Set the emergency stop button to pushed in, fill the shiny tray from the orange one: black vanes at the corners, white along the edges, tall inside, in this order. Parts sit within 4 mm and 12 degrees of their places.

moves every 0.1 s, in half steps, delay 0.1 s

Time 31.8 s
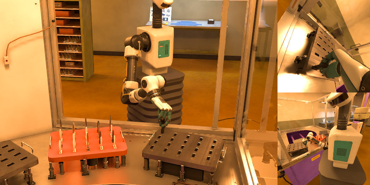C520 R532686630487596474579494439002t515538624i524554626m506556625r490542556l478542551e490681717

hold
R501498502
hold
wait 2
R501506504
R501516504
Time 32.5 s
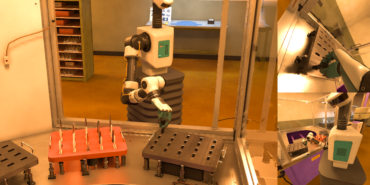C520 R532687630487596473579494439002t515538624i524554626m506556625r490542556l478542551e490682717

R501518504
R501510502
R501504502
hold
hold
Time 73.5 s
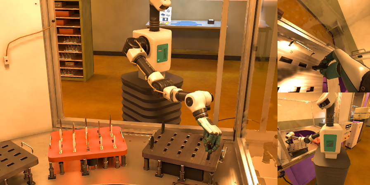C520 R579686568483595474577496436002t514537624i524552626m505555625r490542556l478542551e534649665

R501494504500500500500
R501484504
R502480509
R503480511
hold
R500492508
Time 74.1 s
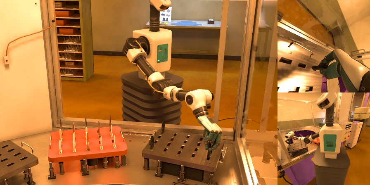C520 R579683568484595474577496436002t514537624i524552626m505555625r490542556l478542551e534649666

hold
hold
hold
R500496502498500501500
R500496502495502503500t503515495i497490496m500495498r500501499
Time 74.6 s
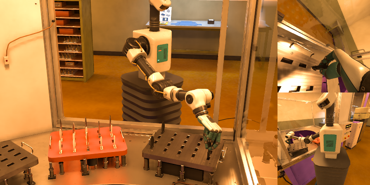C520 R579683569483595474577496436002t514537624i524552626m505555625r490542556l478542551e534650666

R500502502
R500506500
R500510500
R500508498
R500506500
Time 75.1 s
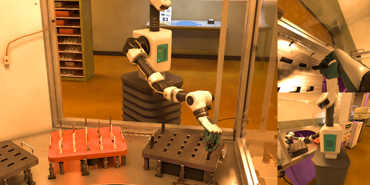C520 R579685568482594473577496436002t514537624i524552626m506555625r490543556l478542551e534650666

R500504502
R499500504498500500500
hold
hold
R501506504
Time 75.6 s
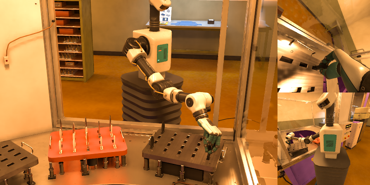C520 R579687568482594472576495436002t514537624i524552626m506555625r490543556l478542551e534651666

R501516504
R500518506
R501510504
hold
hold
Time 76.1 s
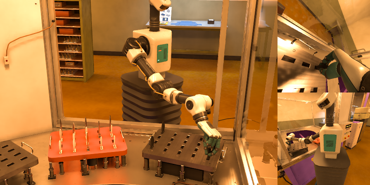C520 R579690568482594472577495436002t514537624i524552626m506555625r490543556l478542551e534651667

hold
R501496502t502507498i499495499m500497499
R502496500t499500500i500499500m500499500
R502494500t500498500i500502500m500502500
R502490500t500496500i500506501m500504500
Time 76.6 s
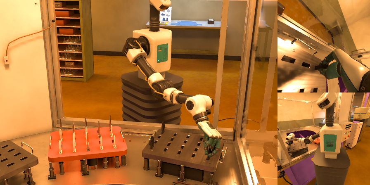C520 R579690568482594472576495436004t514535624i524552626m506555626r490543556l478542551e534651667

R501474502t501491500i500515499m500511500r500499502l500499501
R501454502t501489500i500519498m500510500r500498506l500498504
R501424504t501493500i499509498r500499504l500499503
R501404504t500498500i500505499r500497504l501499505
R499410504r500499505l501499504
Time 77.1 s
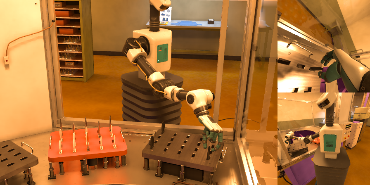C520 R579680567482594472576495436027t515525624i523567625m506566625r490541560l478540554e535649666

R499434504t500501500l501499504
R499464504l500500502
Rr500500502l500500502
Rt500501500l500500501
Rm501501500r500500501
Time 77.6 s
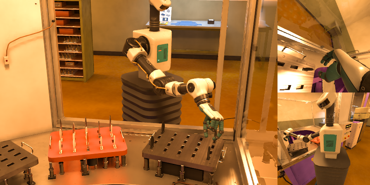C520 R579669567482594472577495436026t515526624i523567625m506567625r490540566l479539560e536645664

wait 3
R501496504
hold
hold
B500500496
B500500484
B500500467
B500500451
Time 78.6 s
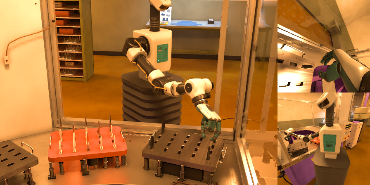C520 R574669566481594473575495433026t515527624i523567625m507568625r490540566l479539560e534645664

R499496504 B500500439
B500500432
B500500433
B500500437
B500500447
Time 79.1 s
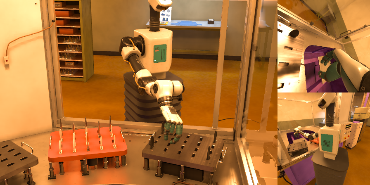C520 R530669561476594477558495418026t515527624i523567625m507568625r490540566l479539560e515645665

B500500462
B500500479
hold
hold
R499496504 B500500500
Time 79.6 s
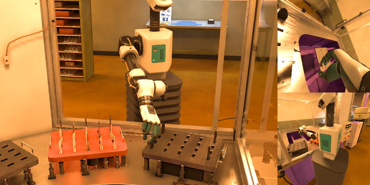C520 R512669561474594480550495413026t515527624i523567625m507568625r490540566l479539560e504645667

R482496514500494500500
R461496525500486500500
R432496543502474500500
R410496554502466500500
R396496562502460500500
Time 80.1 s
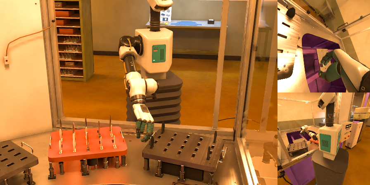C520 R502669566476594477559496420026t515527624i523567625m507568625r490540566l479539560e498651669

R393496564504458501500
R396496562504460501500
R394496562504460501500
R395496564504458501500
R395496564504458501500
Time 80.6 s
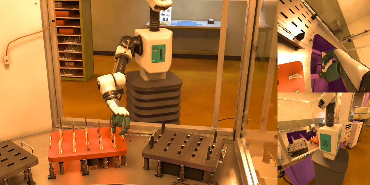C520 R476669581483595472583498444026t515527624i523567625m507568625r490540566l479539560e468659675

R395496564504460501500
R393496564504460499500
R394496562504460499500
R396496560504460499500
R417496549502468499500
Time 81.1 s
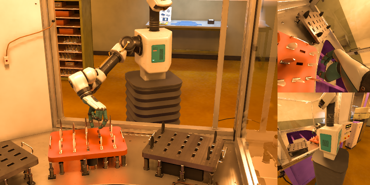C520 R451669595492595470597500475026t515527624i523567625m507568625r490540566l479539560e436651686

R442494535502478500500
R470496519502488500500
hold
R500496502
hold
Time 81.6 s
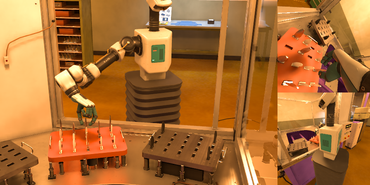C520 R441669601497595470599500489026t515527624i523567625m507568625r490540566l479539560e427643690

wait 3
R501498502
hold
hold
R501496502
hold
hold
R501514504t500505500i500496500m500495500
R503534505
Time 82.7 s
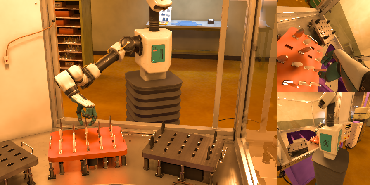C520 R440669601497596471599500489026t515527624i523567625m507568625r490540566l479539560e427643690

R503562505t500505500m500495500
R503576505t500505500i500496500m500495500
R503566503t500504500i500496500m500495500
R501544502t500504500i500496500m500495500
R501518502t500505500i500496500m500495500
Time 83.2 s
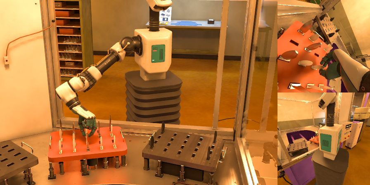C520 R440685601497596471599500489011t515534624i524561625m507559625r490540566l479539560e428648693

Ri500496500m500495500
Rt500505500i500496500m500494500
Rt500500499i500496500m500499500
Rt500500499i500496500
Rt500502499i500498500m499498499
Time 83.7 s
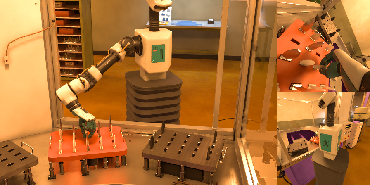C520 R440686601497596471599500489004t515537625i524556625m507555626r490540566l479539560e429649693

Rt501509498i500499499m499495498r500500499l500500499
Rt501515496i499498498m499493497r500500497l500500497
Rt502518494i499495497m499492496l501500497
Rt501516495i498494498r500500497
R503490503t501514495i498493498m500491496r500500497l501501497
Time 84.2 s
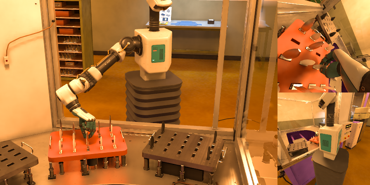C520 R440686601497596471599500489001t515539624i524556625m506554626r490540563l479539557e429649693

R503482503
R503466503r500500497
R501448502r500500497l500500498
R501418502
R503392503
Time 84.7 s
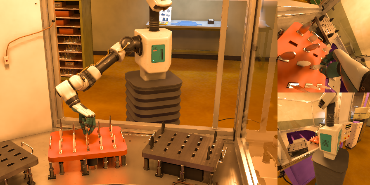C520 R440680601497596471599500489001t515539624i523555625m507554626r491540559l479540554e428648692

R517382504500502500500r499501498l500501498
R538388505500506500500
R572418508498512500500
R599448508499518498500r500502499l500501499
R617478509500520498500
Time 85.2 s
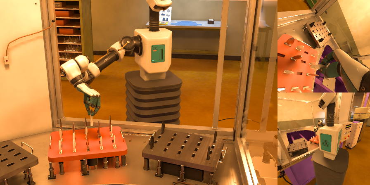C520 R449656602495595470599500484001t515539624i523555625m507554626r490541557l479541551e427641689

R622490508499520498500
R624496508499520498500
R621496510499520498500
R624496508499520498500
R624496508499520498500
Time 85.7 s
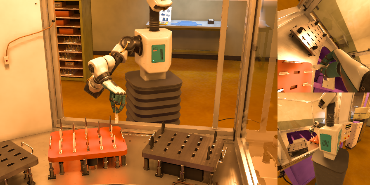C520 R479654604492595471594498467001t515539624i523555625m507554626r490542556l478542551e442655685

R624498508498522500500
R621496510498522500500
R623500510500520500500
R617504511500520500500
R603530509500518500500
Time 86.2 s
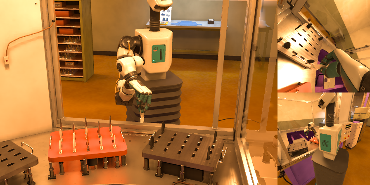C520 R508655605488595472587496451001t515539624i523555625m507554626r490542556l478542551e483667680

R581556508498514500500
R546582505t500514495r500501499
R520588503
R503576503500502502500
R501556502
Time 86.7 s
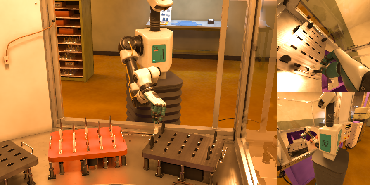C520 R522672606487595473583496444001t515539624i523555625m507554626r490543556l478542551e505673691

R503530503
R503510503
hold
hold
hold
hold
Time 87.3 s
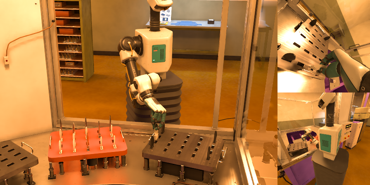C520 R522678606486595473582496443001t515539624i523555625m507554626r490543556l478542551e504676695

R502504500501496502500
R502510499502492507500
R500512498
R500512498
R500512498
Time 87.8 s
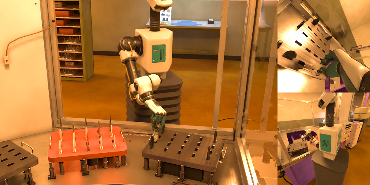C520 R522680606484595474584499446001t515539624i523555625m507554626r490543555l478542551e504676694

R502510499t499514495
R502506500
R501504502
hold
hold
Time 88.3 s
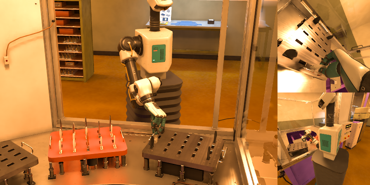C520 R522683605484595474584499446001t515539624i523555625m507554626r490543555l478542551e503677695

hold
R503506503
R503516503
R501518504
R501512504
hold
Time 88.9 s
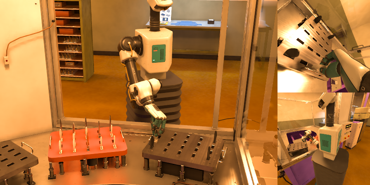C520 R522686605484595474584499446001t515539624i523555625m507554626r490543555l478542551e503678696

hold
hold
Rt499507498i500497499m499495498
R502496500t501500500i500499500m500499500
Rt500498500i500502500m500502500
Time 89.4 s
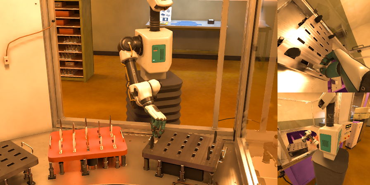C520 R522686605484595473584499446001t515538625i523555625m507554626r490543555l478542551e503678697

R502490500t500496500i500504500m500504500
R504476501t500491499i501511500m500513499r500499502l500499501
R501456502t500488499i500511500m500513499r500498506l501497503
R493428502t500492500i500507500m499509499r500499504l501498505
R477410502500496500500r500497504l500499504
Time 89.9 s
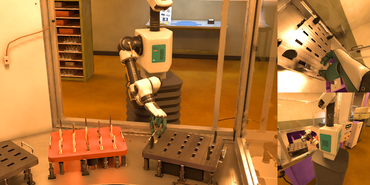C520 R522681605484595474584499446023t515528624i524566625m507567625r490541559l479540553e504677695

R443424498500492500500m499500500r500499505l500500502
R410456496500488500500l500500503
R388484494500486500500
R381494497502484500500r500500502l500500503
R384496495502484500500
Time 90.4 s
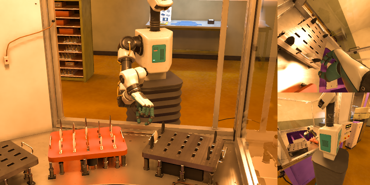C520 R504669603486595472588499453026t515526625i523567625m506568625r490540565l479539558e485673686

R387496496500484500500
R390496495500484500500
R389496497500484498500
R386496494500484498500
R384496495500484500500
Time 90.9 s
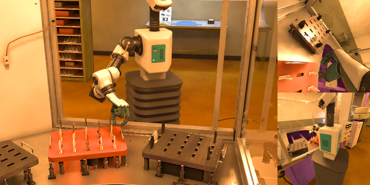C520 R476669602490595471594500466026t515526625i523567625m506568625r490540566l478539559e448663688

R384496494500484500500
R388496494500484500500
R388496494500484500500
R386496494500484500500
R386496494502486500500
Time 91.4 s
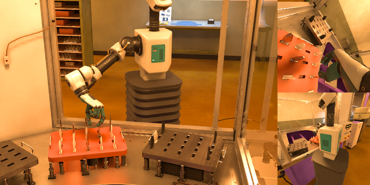C520 R447669600494595470598500479026t515526625i523567625m506568625r490540566l478539559e428648692

R390496495502486500500
R414496497500488502500
R442498500500492502500
R473498501501496502500
hold
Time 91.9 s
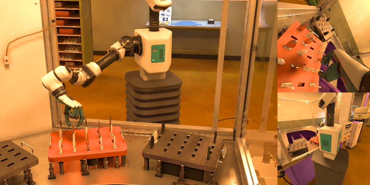C520 R425669598497595470599499488026t515526625i523567625m506568625r490540566l478539559e429639685

hold
hold
hold
hold
R501516504t500506500i500495500m500495500
R503542503
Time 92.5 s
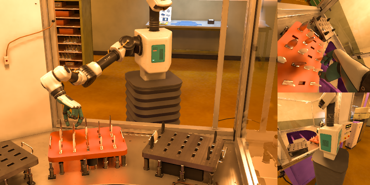C520 R425669598497596471599500489026t515526625i523567625m506568625r490540566l478539559e430638684

R503576503t500506500i500495500m500495500
R503592503t500505500i500495500m500495500
R503582505t500505500i500495500m500495500
R503554505t500505500i500495500m500495500
R503522505t500505500i500495500m500495500
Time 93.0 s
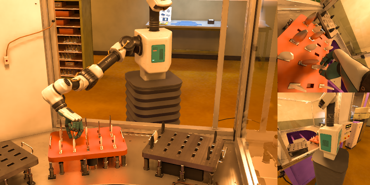C520 R425687598497596471599500489010t515534625i523559626m506560625r490540566l478539559e432643685

R503504505t500505500i500495500m500495500
Rt500501500i500494500m500499500
Rt500505498i500498499m500498499
Rt501511496i499496498m500496498r500501498l501500499
Rt502517494i498495497m500494497r500500497l501500497
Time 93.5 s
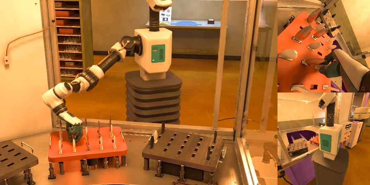C520 R425690598497596471599500489004t515536625i524554626m506556626r490540566l478539559e433644685

Ri498493497m500493496
Ri498492497r500500497
Rr500500497l500500498
Rm499493497l501501498
R503490503r500500497l501501498
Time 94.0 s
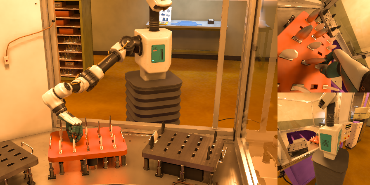C520 R425690598497596471599500489002t515539624i524555626m507556625r491540561l479539555e433644685

R503482503l500501498
R501468502r500500497l500500498
R501452504
R503424505r499501498l500501498
R503402505
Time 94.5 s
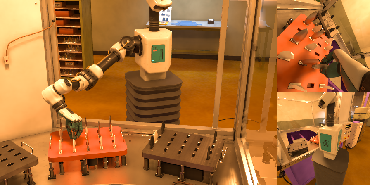C520 R425684598497596471599500489002t515539624i524555626m506556625r491540558l479540552e432643685

R503388505
R503390505r500502499l500501499
R503410505
R503436505
R503466503
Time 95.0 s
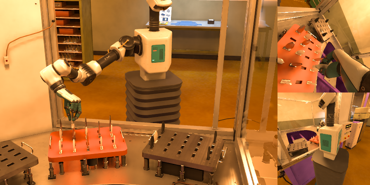C520 R425660598497596471599500489002t515539624i523555626m506556625r490542556l478542551e430636683

hold
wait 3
R503496505
hold
R503494505
hold
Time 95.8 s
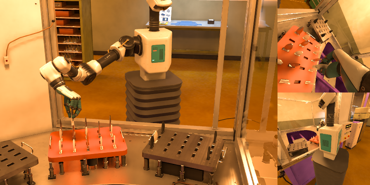C520 R425658598497596471599500489002t515539624i523555626m506556625r490542556l478542551e430634682

hold
R503496505
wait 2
R522496501498502500500
R546494497498504500500
R579496491500508500500
R602494487500510500500
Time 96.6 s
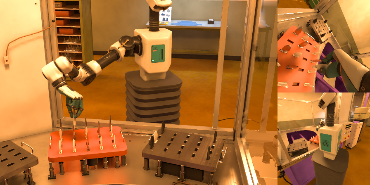C520 R429658597496595470599500488002t515539624i523555626m506556625r490542556l478542551e430636683

R617496484500512498500
R620496483499512498500
R618498482499512498500
R620496483498512500500
R617494484498512500500
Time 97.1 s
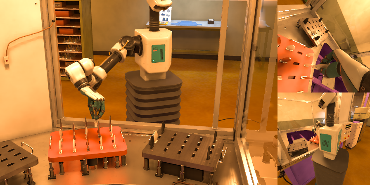C520 R456658593494596471598499478002t515539624i523555626m506556625r490542556l478542551e439646680

R619494485498512500500
R619496485498512500500
R620496483499512498500
R620496483499512498500
R617496484500512500500
